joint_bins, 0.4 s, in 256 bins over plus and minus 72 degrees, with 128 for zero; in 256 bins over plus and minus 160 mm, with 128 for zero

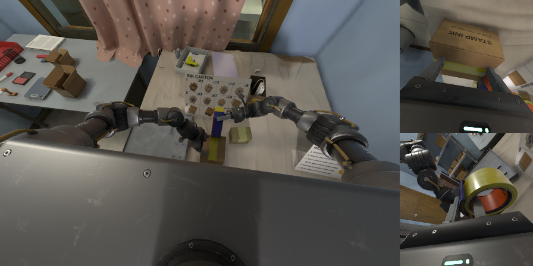R joints 52 25 -83 62 -41 46 62, 500 -44 245, -21 94 -28, 79 -1 -61, 26. L joints 46 22 -89 94 -46 -26 50, 377 11 131, 0 -47 -88, 100 0 0, 97. Torso joints 941. Base. Camera 111 8 874, 41 6 -91, 14 -99 0

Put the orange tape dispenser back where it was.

151 137 104 131 118 135 101 0 146 128 127 139 104 130 142 224 128 128 128 128
